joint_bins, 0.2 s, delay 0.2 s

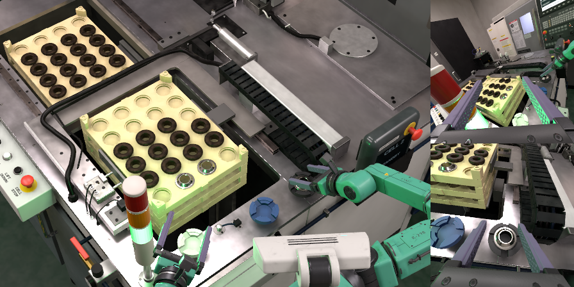R joints 58 115 -81 116 -84 13 -3, 446 -391 93, 79 4 -61, 5 -100 0, 62. L joints 26 47 13 140 -93 65 -13, 371 59 372, 63 -77 -12, -76 -58 -31, 80. Torso joints 777. Camera -296 513 1686, 49 -38 -79, -62 -79 0

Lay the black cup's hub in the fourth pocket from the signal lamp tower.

128 128 128 128 129 128 127 199 128 128 128 128 128 128 128 255 128
